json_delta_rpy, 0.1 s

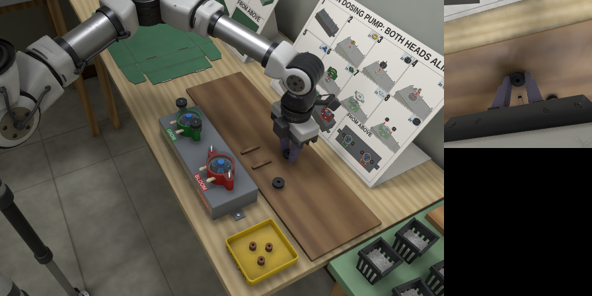R 775 -157 28, 1 0 -100, 2 -100 0, 26. Base. Camera 350 -630 706, 32 60 -73, 89 -46 0

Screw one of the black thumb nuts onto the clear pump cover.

{"arm": {"position": {"x": 0.0, "y": 0.0, "z": 0.5}, "grip": 0.18}}
